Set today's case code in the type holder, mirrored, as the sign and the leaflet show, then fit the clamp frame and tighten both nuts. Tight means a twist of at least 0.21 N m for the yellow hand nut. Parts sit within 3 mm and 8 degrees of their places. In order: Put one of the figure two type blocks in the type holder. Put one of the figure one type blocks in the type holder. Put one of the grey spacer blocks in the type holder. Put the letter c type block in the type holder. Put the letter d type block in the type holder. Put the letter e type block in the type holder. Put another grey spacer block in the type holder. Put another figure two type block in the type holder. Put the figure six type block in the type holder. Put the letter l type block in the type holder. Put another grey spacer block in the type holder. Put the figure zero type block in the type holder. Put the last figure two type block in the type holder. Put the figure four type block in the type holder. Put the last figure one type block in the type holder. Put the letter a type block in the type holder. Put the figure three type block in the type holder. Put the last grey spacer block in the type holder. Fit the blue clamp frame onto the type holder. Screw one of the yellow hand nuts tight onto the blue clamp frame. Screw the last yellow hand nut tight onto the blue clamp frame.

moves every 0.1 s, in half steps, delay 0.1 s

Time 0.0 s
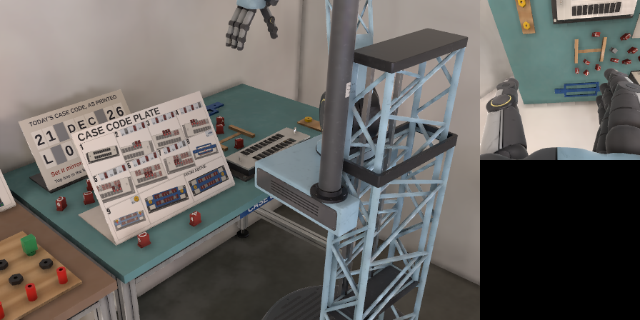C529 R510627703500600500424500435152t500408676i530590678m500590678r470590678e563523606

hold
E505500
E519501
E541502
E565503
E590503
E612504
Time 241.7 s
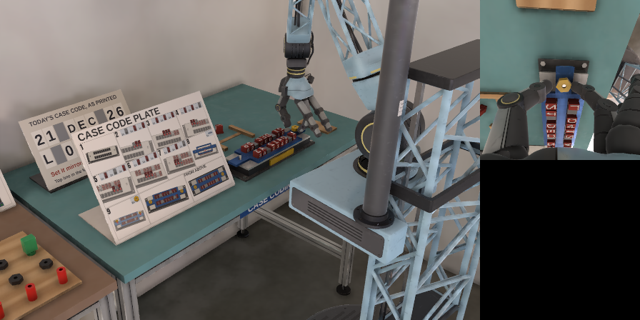C529 R543693664500600499573500432033t500474675i530624657m500530679r470625657e545535589

R545500512m500498500
R546498544
R523502546
R488502526t500506499
R458500485t500502500
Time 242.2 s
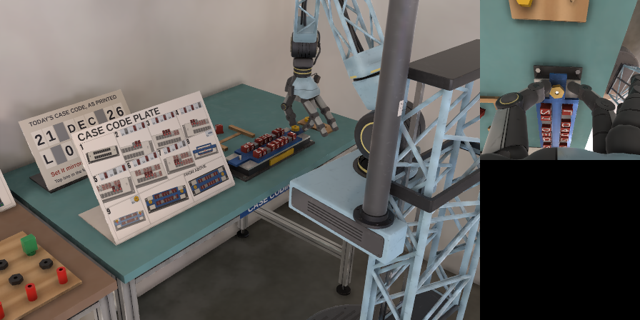C529 R549693667500600500573500432029t500472676i530624657m500524678r470625657e547535592

R453500455e496490469
R480498454
R516500475m500495498
R543500514m500498499
R545500541
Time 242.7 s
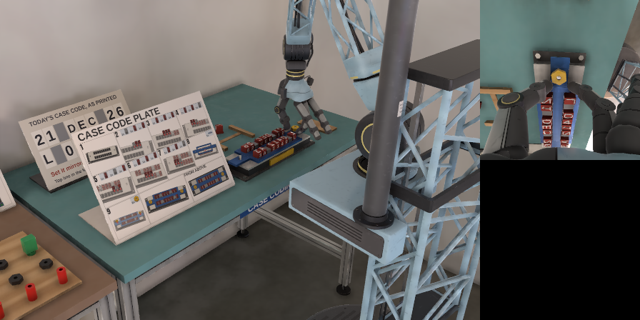C529 R544693660500600500573500432028t500473676i530624657m500525678r470625657e547534587

R521502545
R485502526t500506498m500501500
R455502488t500503499
R455502459t500501500
R482500455m500495499
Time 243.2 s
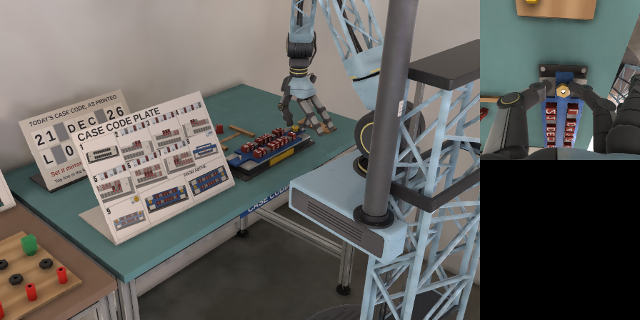C529 R545693667500600499573499432033t500474676i530624657m500530679r470625657e546536592

R516500475m500493499
R543500514m500497500
R545500541m500499500
R521502545
R488500526t500505498
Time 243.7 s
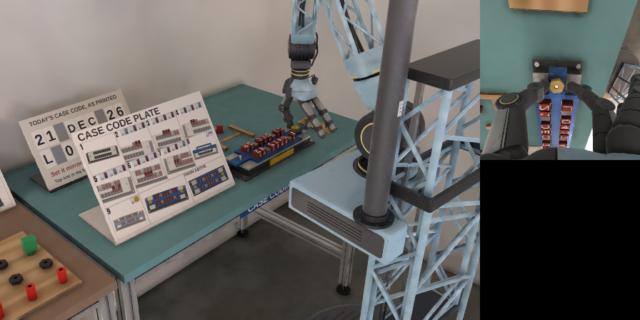C529 R548693665500600500573500432031t500469677i530624657m500524678r470625657e548535591

R458500487t500502499
R454500456
R478502453
R515502474m500494499
R545500512m500498500
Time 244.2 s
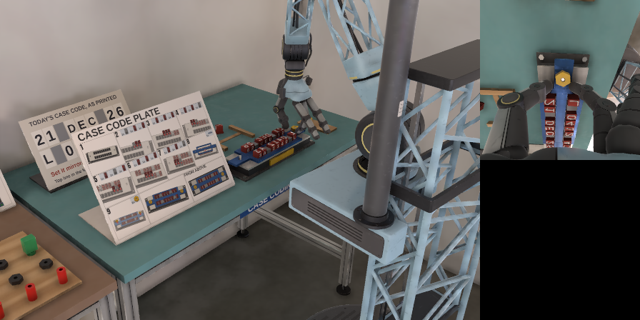C529 R542693661500600500573500432029t500474676i530624657m500526678r470625657e546535588

R545496541
R519498544m500501500
R485498526t500506499
R458500487
R456500457t500501500
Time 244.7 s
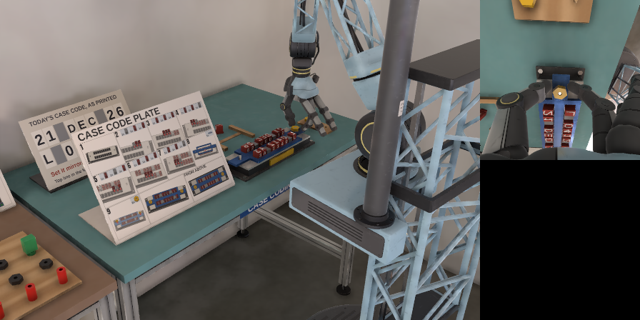C529 R547693668500600499573500432029t500473676i530624657m500524678r470625657e547536592

R478500453m500495499
R513500473m500495499
R542500513m500498500
R545498541
R523502546
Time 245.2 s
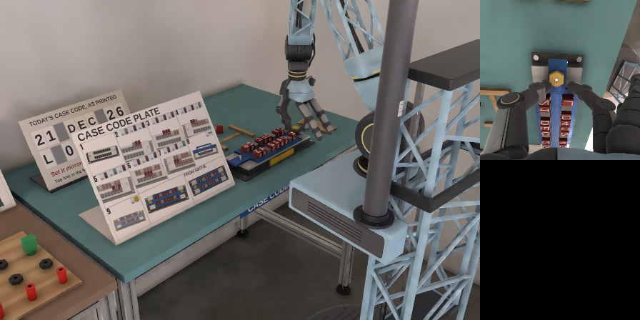C529 R545693662500600500574500432031t500470677i530624657m500525678r470625657e547534588

R491502528t500506499
R458502487t500502499
R452502460t500501500
R467502467
R486500489m500494498
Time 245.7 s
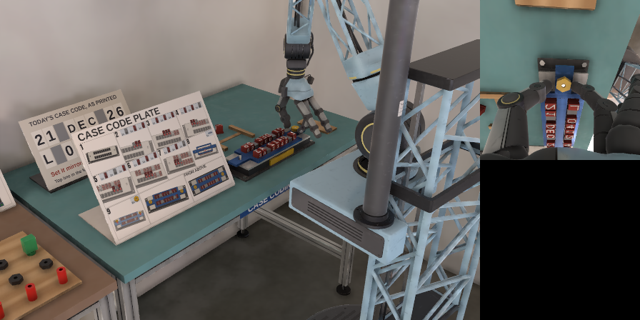C529 R544693665500600499573499432034t500474676i530624657m500531679r470625657e545535589

Rm500495499
hold
R501500498m500494498
R515498488m500493498
R529498485
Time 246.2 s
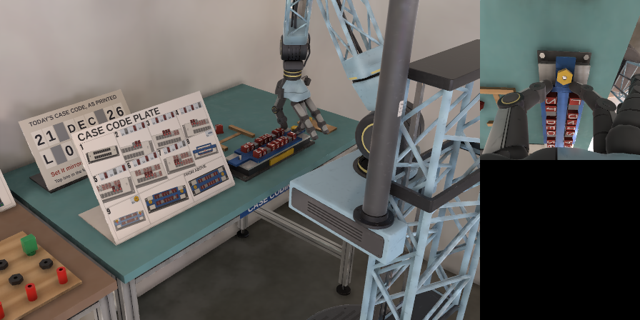C529 R541693662500600500573500432031t500473676i530624657m500527679r470625657e544535588

R543498514m500499500
R546498544t500498500m500504501
R533500545t500499499m500507501
R511500526t500501498
R495500508t500499499
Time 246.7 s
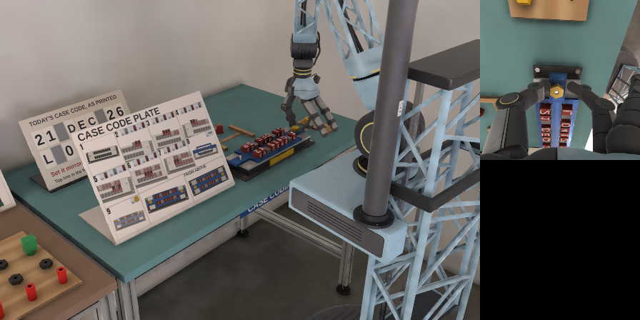C529 R549693667500600500573500432032t500470676i530624657m500525678r470625657e547535592

R495500504
hold
hold
R499500497500498500500
R495500492498488499500
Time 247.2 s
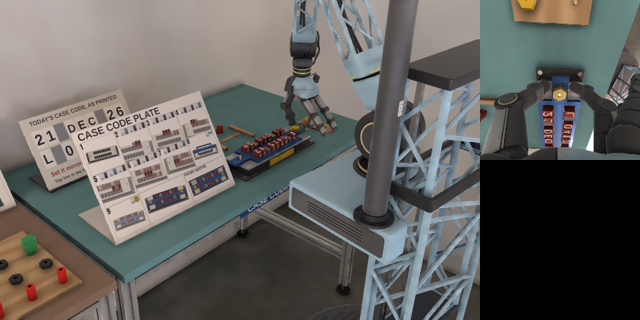C529 R549693668500600500573500432036t500469676i530624657m500529678r470625657e547536593

R487498487498476496500
R484500485496470495500
R484502485498472496500t500501500
R491502492499484497500
R498502496
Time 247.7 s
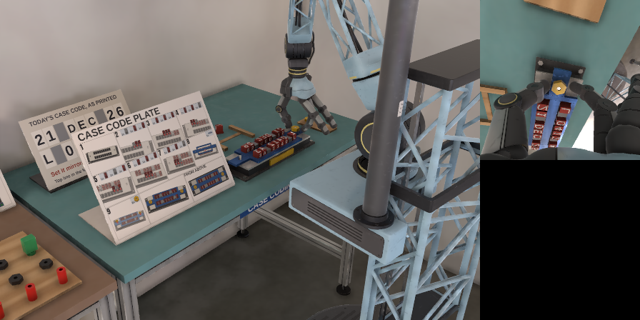C529 R546693665503600498584496446036t500469676i530624657m500529678r470625657e546536591

Re507498504
hold
hold
Rt500501500m500498500
Rt500504500m500495500
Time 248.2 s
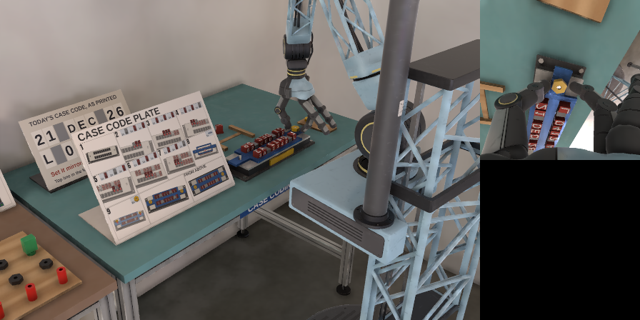C529 R546693664504600498586496450035t500470676i530624657m500529678r470625657e547535592

hold
Rt500504501m500495500
Rt500504501m500495500
Rt500504499i500499501m500493498r500498502
Rt500510496i500493506m500483493r500493506
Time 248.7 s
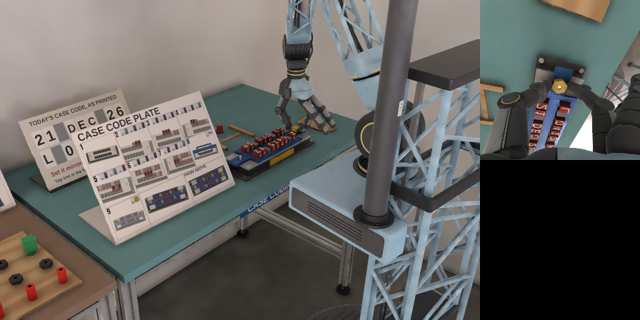C529 R545693664504600498586496450027t500473676i530624657m500523678r470625657e547535592

Rt500515494m500476490
Rt500513495i500492506m500480492r500492506
Rt500514495i500492506m500479492r500492506
Ri500492506r500492506
Ri500492505r500492505
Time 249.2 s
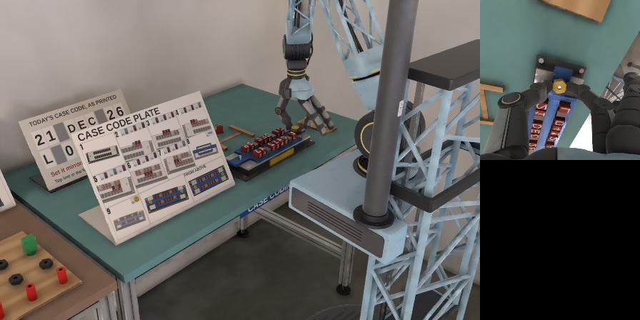C529 R546694664504600498586496450023t500475675i530616664m500521677r470616664e547535592

Ri500492505r500492505
Ri500492505r500492505
R500498500500510500500i500492505r500492505
R500498500500518500500i500492505r500492505
R500498500500522500500i500493504r500493504
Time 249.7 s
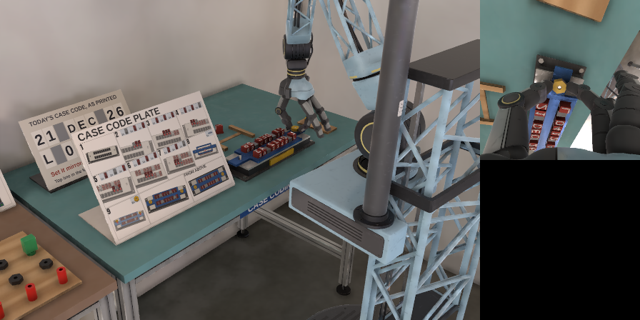C529 R546694664504600498586496449023t500475675i530605671m500521677r470605671e546535591

R500498500500524500500
R498498499500524500500
R498498499500522500500
R500498500500514500500
hold
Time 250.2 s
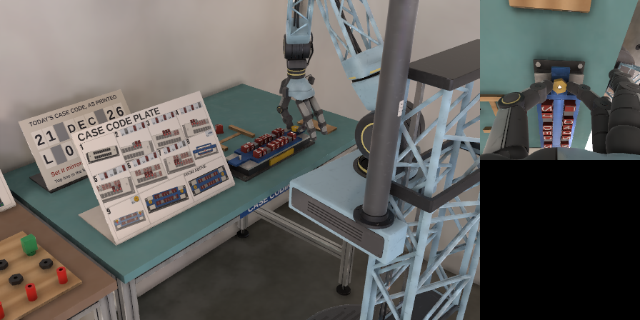C529 R545693664503600497572496431023t500475675i530597676m500521678r470597676e544536591

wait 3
R498496499
hold
hold
R500498500500510500500i500499500m500480492
R500498500500518500500
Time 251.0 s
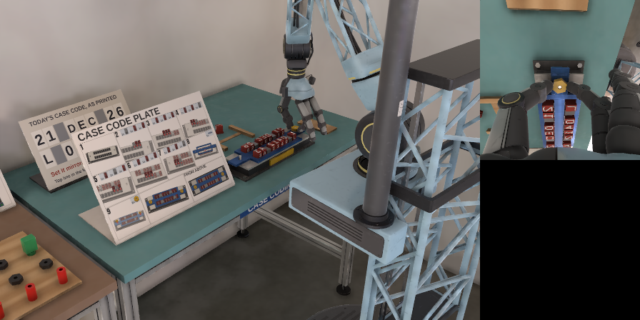C529 R545693664503600497571496429023t500475675i530597676m500521678r470597676e544536591

R498498499500520500500i500499500
R498498499499520502500i500498500
R498498499500520500500
R498498499500518500500
R498496499500512500500
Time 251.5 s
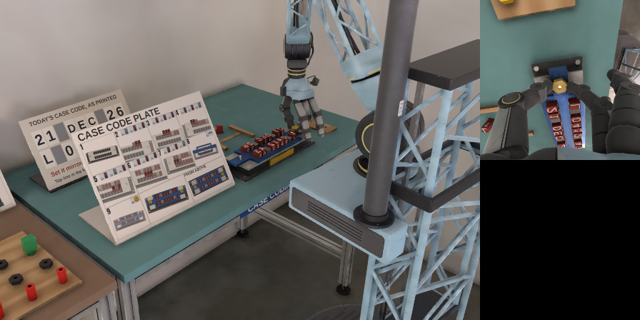C529 R545693664503600496558496418024t500475675i530594676m500522678r470597676e542537591

hold
hold
R498496499500508500500
R498496499500514500500
R498496499500516500500
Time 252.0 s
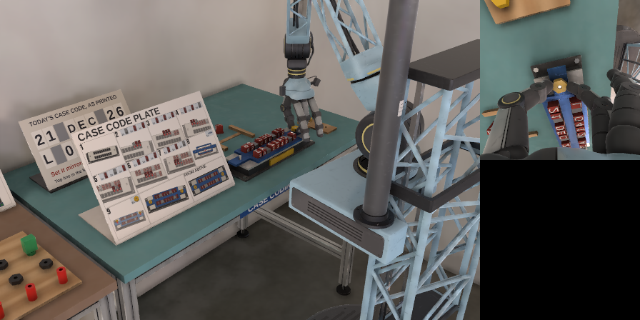C529 R545693664502600496553495416024t500475676i530594676m500522678r470597676e541537590

R500496500500516500500
R500496500500512500500
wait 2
Rt500510497m500484495
Rt500503499m500494498
R500498500t500499500m500501500
hold
